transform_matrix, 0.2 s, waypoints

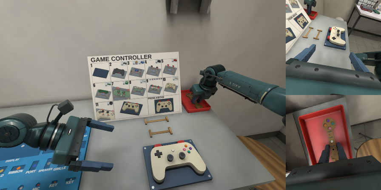R 663 -291 18, 29 5 -96, 17 -99 0, 24. L 327 97 126, 14 -85 -50, -99 -16 0, 110. Base. Head 0 36. Camera 117 0 449, 81 0 -58, 0 -100 0
right matrix: 0.942 0.169 0.291 0.663 0.162 -0.986 0.050 -0.291 0.295 0.000 -0.955 0.018; gripper: 0.024
left matrix: 0.081 -0.987 0.141 0.327 -0.494 -0.163 -0.854 0.097 0.866 -0.001 -0.501 0.126; gripper: 0.110
base: 0.000 0.000 0.000
head: -0.001 0.620

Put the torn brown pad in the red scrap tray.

right matrix: 0.944 0.159 0.290 0.662 0.151 -0.987 0.047 -0.291 0.294 -0.001 -0.956 0.020; gripper: 0.034
left matrix: 0.081 -0.987 0.141 0.327 -0.494 -0.163 -0.854 0.097 0.865 0.000 -0.501 0.126
base: 0.000 0.000 0.001
